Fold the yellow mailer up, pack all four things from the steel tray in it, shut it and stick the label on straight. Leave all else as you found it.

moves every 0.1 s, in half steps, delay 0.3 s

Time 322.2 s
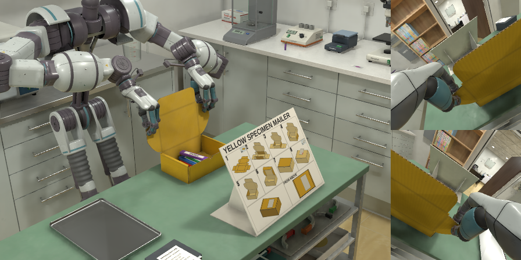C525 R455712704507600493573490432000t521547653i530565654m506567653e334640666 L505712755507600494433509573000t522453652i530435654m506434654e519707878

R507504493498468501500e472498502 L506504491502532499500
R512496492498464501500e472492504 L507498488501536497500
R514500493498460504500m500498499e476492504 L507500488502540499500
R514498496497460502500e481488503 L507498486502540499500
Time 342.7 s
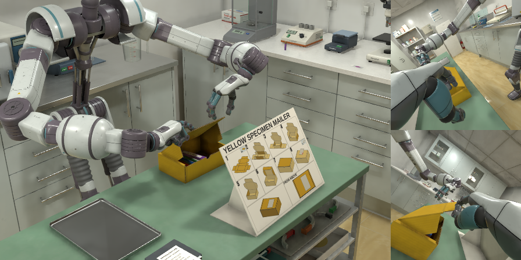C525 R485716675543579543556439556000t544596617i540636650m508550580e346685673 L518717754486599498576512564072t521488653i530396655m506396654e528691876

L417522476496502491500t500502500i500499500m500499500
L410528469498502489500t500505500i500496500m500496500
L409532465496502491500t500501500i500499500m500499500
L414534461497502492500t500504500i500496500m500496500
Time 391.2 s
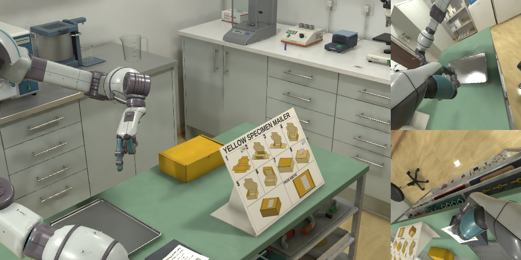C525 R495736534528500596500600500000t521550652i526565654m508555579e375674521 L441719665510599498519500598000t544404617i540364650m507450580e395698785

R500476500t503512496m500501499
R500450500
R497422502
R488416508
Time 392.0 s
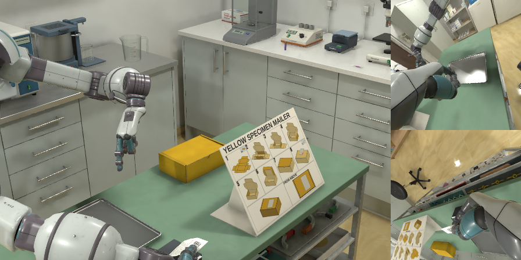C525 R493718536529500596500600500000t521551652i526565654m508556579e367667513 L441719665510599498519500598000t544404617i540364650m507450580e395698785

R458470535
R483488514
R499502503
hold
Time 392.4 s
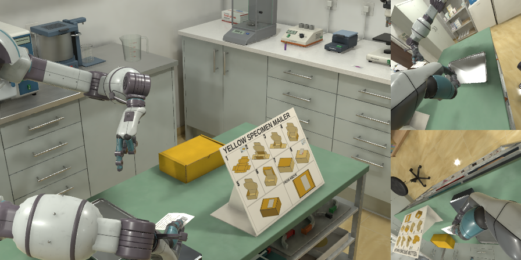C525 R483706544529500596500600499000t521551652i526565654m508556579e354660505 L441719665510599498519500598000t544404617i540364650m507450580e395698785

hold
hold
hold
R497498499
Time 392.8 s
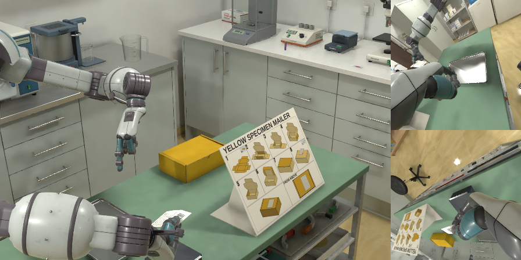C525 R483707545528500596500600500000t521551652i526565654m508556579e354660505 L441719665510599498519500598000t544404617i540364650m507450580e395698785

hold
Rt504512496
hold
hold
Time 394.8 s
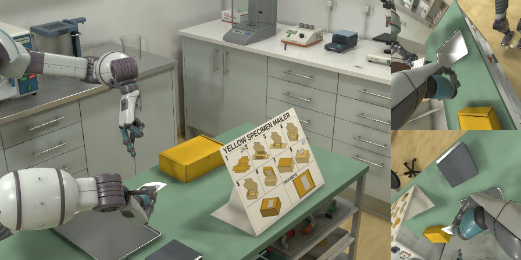C525 R464706589531505595499600495000t522551652i526565654m508556579e340656500 L452711691556581515530462588000t544404617i540364650m507450580e388684802

R497502603497502502500t505512496e550498517 L526492557518512469500
R504502608496502501500 L528496556518514469500
R510502609 L529498555518514469500
R517502609497502502500 L532498555516514470500
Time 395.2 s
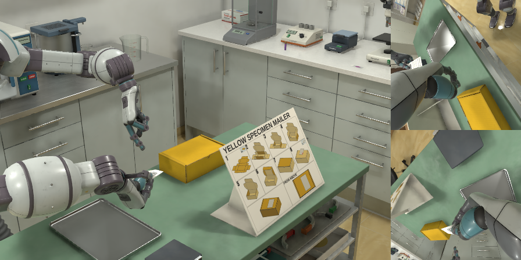C525 R461707609532507594498600493000t522551652i526565654m508556579e347656502 L458708703573566518529446579000t544404617i540364650m507450580e381680809

R524506609497502502500e585504542 L532500555516514470500
R528508611496502501500e591502550 L532502555516514470500
R533510610496502501500e593504556 L533504553516512470500
R536508608e592504562 L533500550516512470500
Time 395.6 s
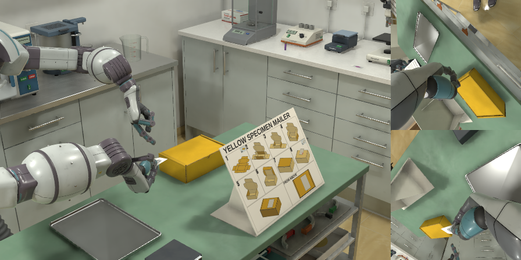C525 R464708631533509594497600491000t522551652i526565654m508556579e362658509 L465707714587547517523432569000t544404617i540364650m507450580e372677817

R538512604497502502500 L532504548516512473500
R540514603 L532506548516514473500
R542512599496504501500 L533504545514512474500
R542514595e574502575 L530508545512512475500
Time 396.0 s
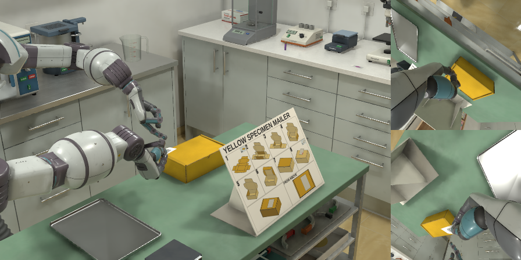C525 R471710653534512593497599489000t522551652i526565654m508556579e380659521 L472707724596527513514421559000t544404617i540364650m507450580e364675822

R543510589496504501500e570498576 L529506540511510476500
R544512584e564500575 L528506539512510478500
R541516583 L527506533511510481500
R542516578497502499500 L526504531509508482500
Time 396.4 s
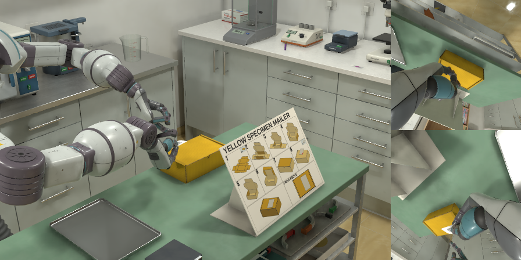C525 R480712672535514593496599487000t522551652i526565654m508556579e396660536 L479707733599508507504414551000t544404617i540364650m507450580e357673826

R540514574496502501500 L522502529509508484500
R539514570e543502572 L518504524507506488500
R536516565498504501500e538502568 L510504515504504492500
R534514559498504501500e532504565 L503502505
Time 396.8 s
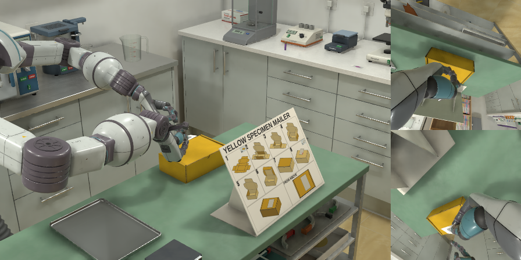C525 R488716689535516592495599485000t522551652i526565654m508556579e407662551 L484707739600495501495411545000t544404617i540364650m507450580e353672828

R531514554e528506560
R531510549497502499500
R524514544
R521508539
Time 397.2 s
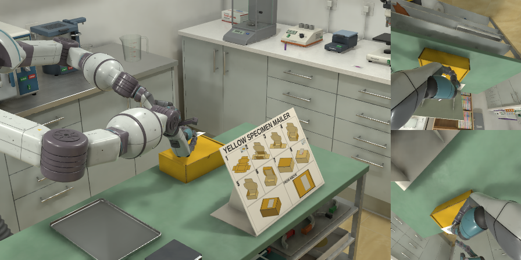C525 R496718701536517592495599484000t522551652i526565654m508556579e414663565 L485707741600492499493410543000t544404617i540364650m507450580e352672829

R513504523
R506502508
hold
hold
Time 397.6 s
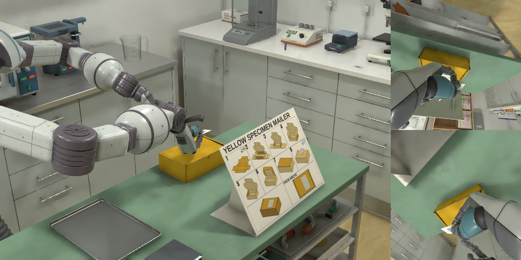C525 R500720709537518591495598483000t522551652i526565654m508556579e417665573 L485708741600492499493410543000t544404617i540364650m507450580e352672829

hold
hold
R500502500
R503502501 L501500502
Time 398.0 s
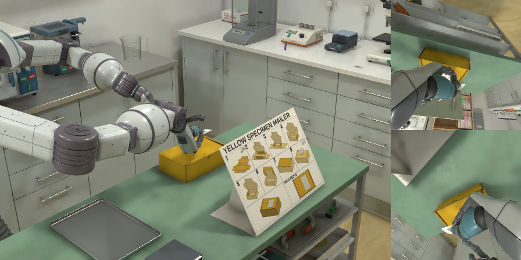C525 R500720709537518591495598483000t522551652i526565654m508556579e417664573 L485708741600492499493410543000t544404617i540364650m507450580e352672829

hold
hold
hold
R500502500 L503500508487496509500
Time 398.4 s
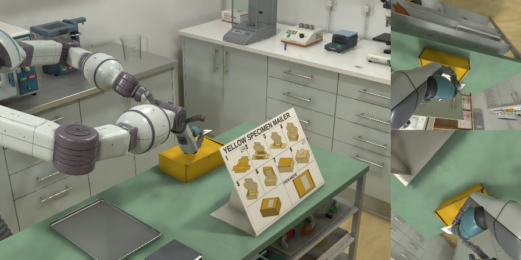C525 R500720709537518591495598483000t522551652i526565654m508556579e417665574 L485708741600492499493410543000t544404617i540364650m507450580e352672829

R500504500498500501500 L507498514476490518500
R500504500 L509498518471488524500
R498504501 L510502515471488524500
R500508500500502500500 L510504515469488523500
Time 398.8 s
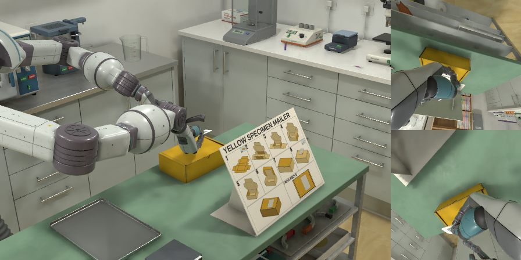C525 R500721709537518591494598483000t522551652i526565654m508556579e417665574 L486708743600498503497413550000t544404617i540364650m507450580e352671829

R500508500 L511506512469488523500
R500508500498502501500 L508508509469488526500
R498508501 L510508508469488526500
R498508501 L509512506471490524500
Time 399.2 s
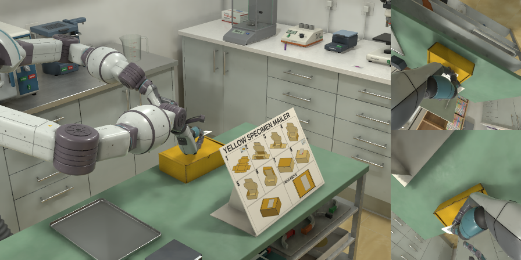C525 R500722709538519591494598482000t522551652i526565654m508556579e417665574 L488709746598515510505426567000t544404617i540364650m507450580e353669829

R500510500t506512496i501491497 L509516506469490523500
R500508500 L508516504469488523500
R500508500 L507516503469488523500
R498506501 L507518503471488524500
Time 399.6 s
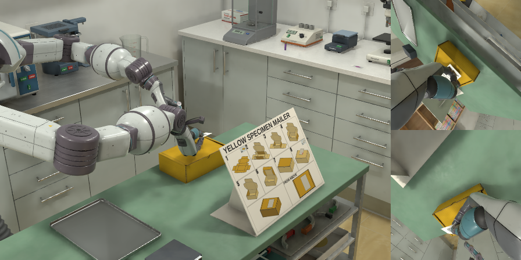C525 R500724709538520590493598482000t522551652i525566654m508556579e417666575 L489712747593534512510443582000t544404617i540364650m507450580e355668828

R498506501 L507520500471488524500e511500495
R500506500 L507522500469488523500
L507524500469488523500
R500506500 L506528501471488524500
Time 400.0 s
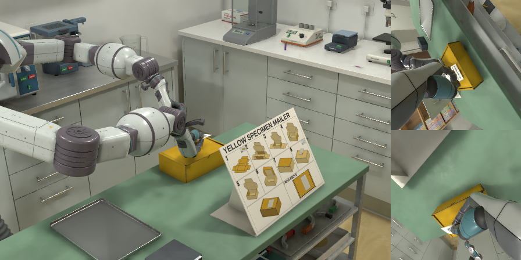C525 R500725709538520590493598482000t522551652i525566654m508556578e417667575 L490717748585552511510464593000t544404617i540364650m507450580e357669827

L506526501469490523500
L504524502469490523500
L504524502471490522500
L503514501481492515500
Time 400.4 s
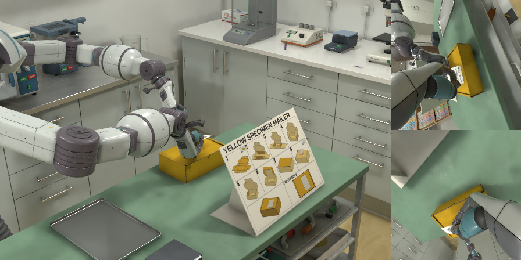C525 R500726709538520590493598482000t522551652i525566654m508556578e417667575 L491722747574567505506486599000t544404617i540364650m507450580e358671826

hold
L500500500
hold
hold
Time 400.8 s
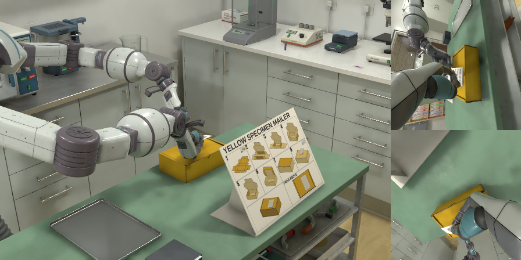C525 R500726709538520590493598482000t522551652i525566654m508556578e417667575 L491726747567575499502500600000t544404617i540364650m507450580e359674825

R503500501500498500500t505509497i501493497
R504500502498496501500t504507498i500495498
Rt503506498i500496498
R499500503500498500500t503505499i501497499
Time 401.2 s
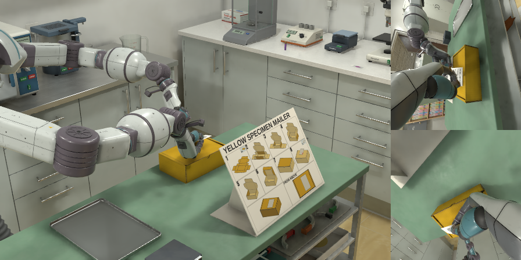C525 R500726709538520590493598482000t522551652i525566654m508556578e417667575 L491726747567574499502500600000t544404617i540364650m507450580e359674825

Rt502504499i500497499
R500500500t502503499m500499501
Ri500497499
Rm500499502 L503506498
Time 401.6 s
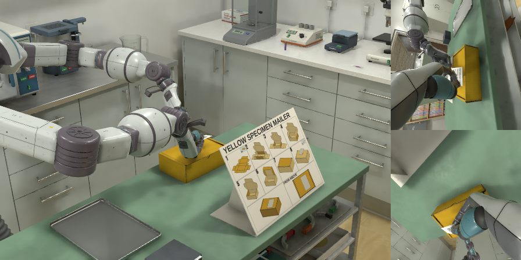C525 R500726710536520591494598481000t522551653i525567654m508556579e417667576 L491726747567574499502500600000t544404617i540364650m507450580e359674825

L507516496
Rt501503499m500500502 L510522493
R498502501 L508520494
R498500504 L506516494
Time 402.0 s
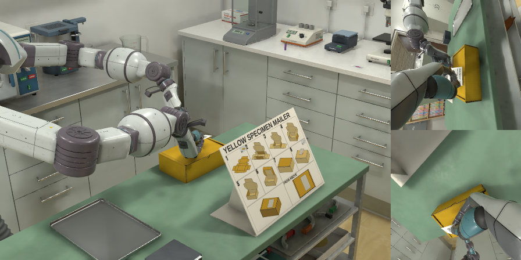C525 R500726710536520591494598481000t522550653i525567654m508555580e417667576 L492727747567574499502500600000t544404617i540364650m507450580e360675824

R494500506i500498499m500500501 L502516496
R493498507e502492503 L502514496
R491500508e504492502 L502512499
R493498507 L502510499
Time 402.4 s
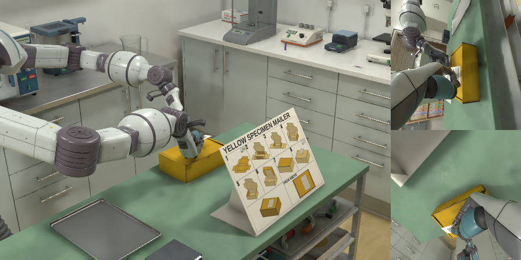C525 R500726710536520591494598481000t522550653i525567654m508555582e417667576 L493731746567574499502500600000t544404617i540364650m507450580e361677823

L500512500
L502506499
Li502500499
R501502502
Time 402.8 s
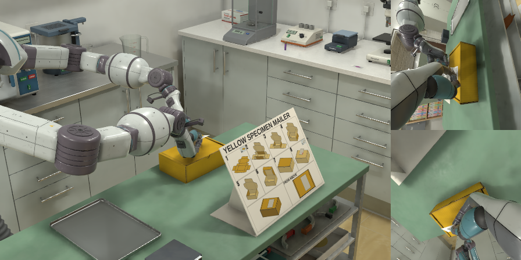C525 R498726712536520591493598481000t522550652i525567654m508555582e418666576 L493733746567574498502500600000t544404617i539363650m507450580e361678823

Li502501500
hold
Rt501501500i500498500
R502498499i500499500 Li502501500
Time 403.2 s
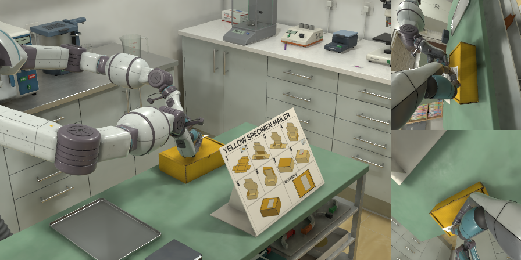C525 R498726712536520591494598481000t522550652i525567654m508555582e418666576 L493733745567574498502501600000t544404617i539363649m507450580e361678823

R502496499t500499500i500501500
R501494502 Li503501501
Rt500501500i500499500 Li503502501
R500496500t500501500i500499500
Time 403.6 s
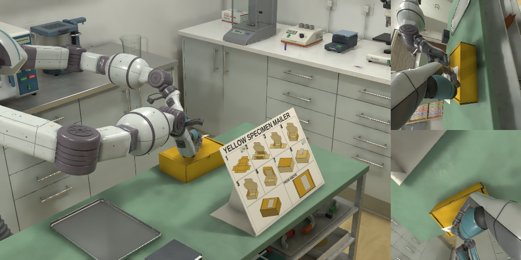C525 R498726711536520591494598481000t522549653i525568654m508555582e418666576 L493733745567574498502501600000t544404617i539363649m507450580e361678823

Rt501499500i500501500
R503498501t500495499i499506499
Rt500491500i499509500m500500503
R502500496i499510500
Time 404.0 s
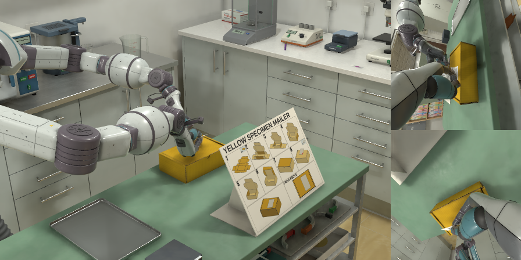C525 R498725711536520591494598481000t522549653i525569655m508555582e418666576 L494733745567574498502501600000t544404617i540364649m507450580e361678823

R503500491i499507500m500498506
R508500483i499505500m500499505
R510498479m500499505 Li502502501
R512500475i500501501m500500503
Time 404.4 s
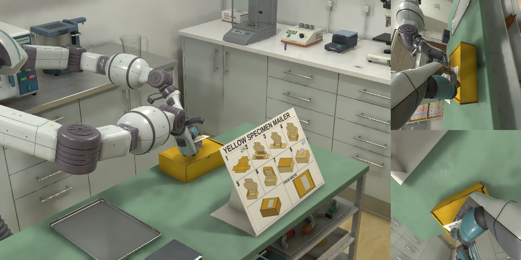C525 R499725711536520591494598481006t521540653i524579654m509554586e418666576 L493733745567574498502501600000t544404617i540363649m507450580e361678823

R511500473i500499501m500500503
R512500471i500497500m500501502
R509496467i501494499 Li502503501
R506496462i501494499e491492475 Li502504501
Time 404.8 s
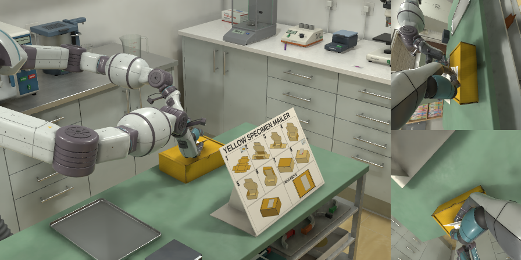C525 R501725707536520591493598481009t522540653i523584656m509553592e417667573 L494733745567574498502501600000t544404617i541363649m507450580e361678823

R501496461
R496492462i500498500
R488494465 Li501503501
R479490461
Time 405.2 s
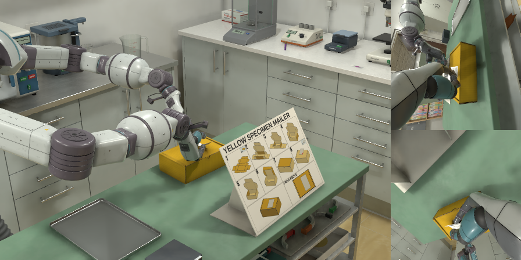C525 R502724699536520591494598481006t522540653i524577655m509554593e415665568 L494733745567574498502501600000t544404617i541364649m507450580e361678823

R467482457
R457476450e473478438
R454472449
R460476457
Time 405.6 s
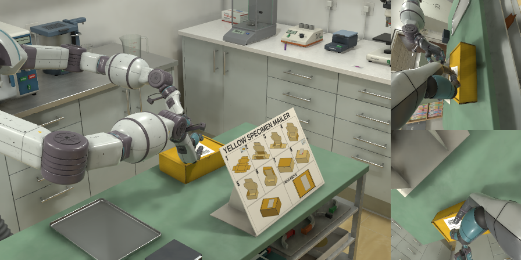C525 R498722691537520591493598481006t522540653i524577655m509554593e411664560 L494733745567574498502501600000t544404617i540363649m507450580e361678823

R470484469
R484492484
hold
hold
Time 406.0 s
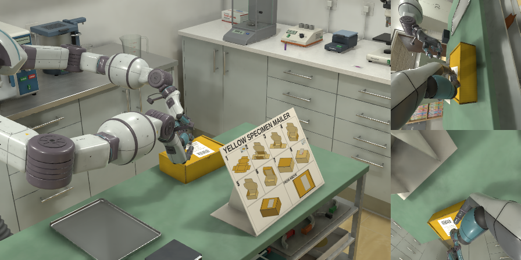C525 R489716682537520591494598481005t522540653i524577655m509554593e405661549 L493733745567574498502501600000t544404617i540364649m507450580e361678823

R501500502 Li501504501
hold
Li501504502
L500504500
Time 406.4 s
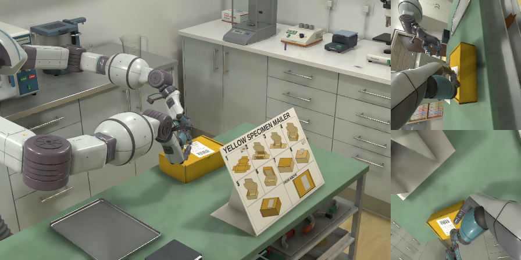C525 R489716682536520591494598481005t522540653i524577655m509554593e405661548 L493733745567574498502501600000t544404617i540364649m507450580e361678823

hold
L500506500
hold
Li502502500
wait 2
Rt505502501i500505501m500500501 Li503501500
Rt533515497i498529502m499503521
Rt556537482i504567490m497534554
Rt554556462i509582472m495597552
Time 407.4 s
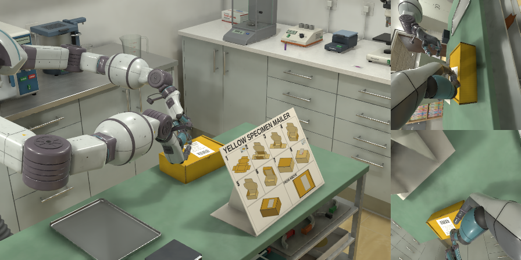C525 R489716682536520591494598481006t522540653i524577655m509554593e405661548 L493733745567574498502501600000t544404617i540365650m507450580e361678823

Rt525564449i513564466m498620514
Rt493554455i510532475m501595475
Rt488530474i506511489m503549470 Li503501501
Rt491510492i503502498m502537475
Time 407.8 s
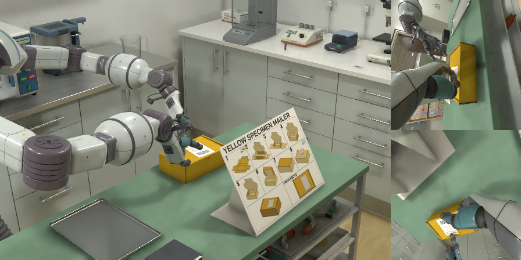C525 R489716682536520591494598481033t586586627i529656639m504622657e405661548 L493733745567574498502501600000t544404617i540364650m507450580e361678823

R503526493497500502500t499495507i502493507m501504497 L504506499
Rt492485517i502476520m500436498
Rt481478521i502470522m501399455 Li503500500
Rt471478516i502477515m501415425
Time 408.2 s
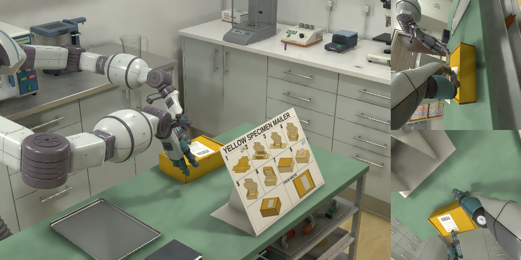C525 R489713683536518591494598483018t576626593i538675622m506653653e405660548 L493733745567574498502501600000t544404617i540364650m507450580e361678823

Rt477485508 Li503500499
Rt487495502i500491505 Li502499499
Rt497498499m500500493 Li502501500
Rt500498500
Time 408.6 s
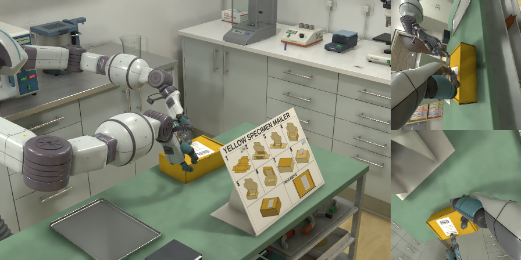C525 R489716682536520591493598481000t548600617i540643646m507550587e405661548 L493733745567574497502501600000t544404617i541364650m507450580e361678823

R503498512496500501500
R508496533487500506500i500499500
R511492553481500508500t500499500e539490563 Li501501500
R511494560481500508500e529544569
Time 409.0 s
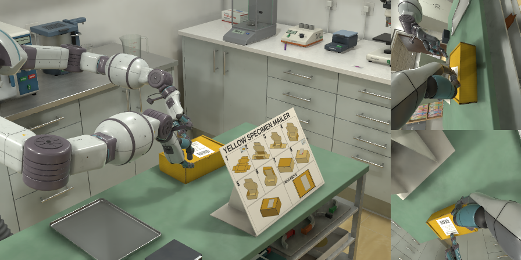C525 R489716682536520591493598481000t544597617i540637650m507550581e405660549 L493733745567574498502501600000t544404617i541363649m507450580e361678823

R508500555484500506500e513608570
R509500547486502507500e507620575
R511502545484502506500e512594586 L502504499
R513502559484502506500e517564597
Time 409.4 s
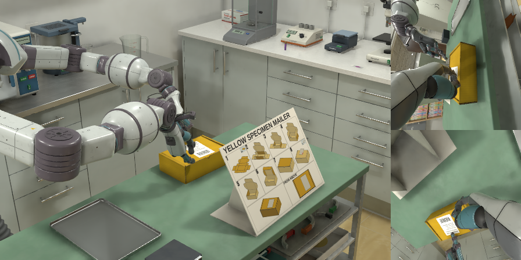C525 R491715692534532588489595470000t544596617i540636650m507550581e411668561 L493733745567574498502501600000t544404617i540363649m507450580e361678823

R511510563483502507500e518542596 Li502502501
R511516555484502506500e517530587 Li501502501
R509516535488502503500e511520560 L503506501
R507516517
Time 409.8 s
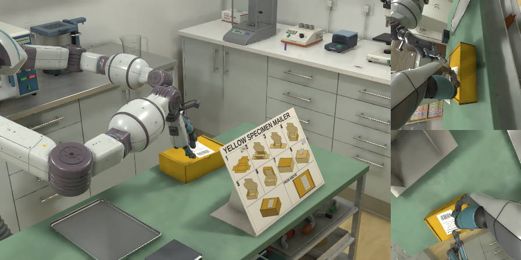C525 R493715701533543584485590460000t544596617i540636650m507550581e414682580 L493733745567574498502501600000t544404617i540364649m507450580e361678822

R506512506
R505512504 Li501504502
R503510505 L503506501
R502508503
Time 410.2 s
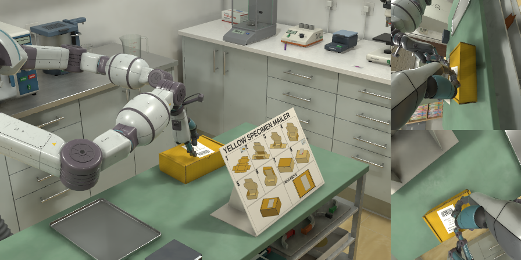C525 R494719708532549581482587454000t544596617i540636650m507550581e416685588 L493733745567574498502501600000t544404617i540363649m507450580e362678823

hold
R503506501 Li501502501
hold
Ri500502499 Li502501500
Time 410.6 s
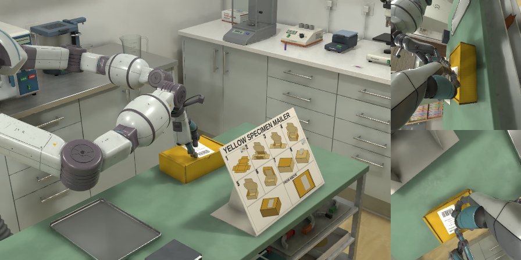C525 R494720708532549581482587454000t544596617i540635650m507550581e416685588 L493733745567574498502501600000t544404617i540364650m507450580e362678822

Ri501502499
Ri501503499
R504506502 Li502502500
Li502503500
R505508504i501503499
R508510504
R509510506i501504499 Li501504501
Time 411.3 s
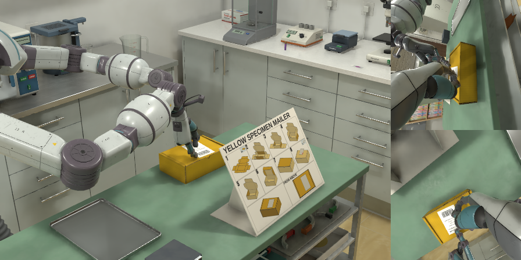C525 R494720708532550580482587453000t544596617i540635650m507550581e416685589 L493733745567574498502501600000t544404617i540363649m507450580e362678822

R510510508 Li501505502
R511508509i502505498
R512510511
R512510511i503505498 Li502504502
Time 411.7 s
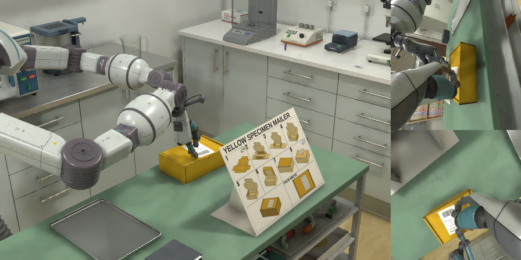C525 R495720709532550580482586453000t544596617i539634650m507550581e416685590 L493733745567574498502501600000t544404617i540364649m507450580e362679822

R512510511i503506498
R511510509
Li502503501
Ri503505497
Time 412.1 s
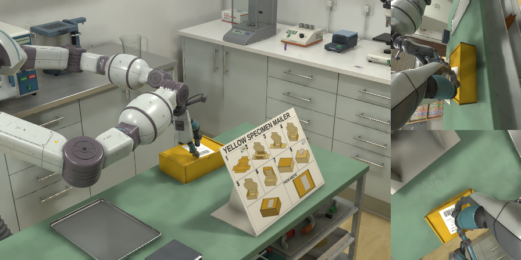C525 R496720710532551580482586453000t544596617i539635650m507550581e417684592 L493733745567574498502501600000t544404617i540364650m507450580e362678822

R508512504i503506497
Ri503505498
hold
Ri504505498
R508512504
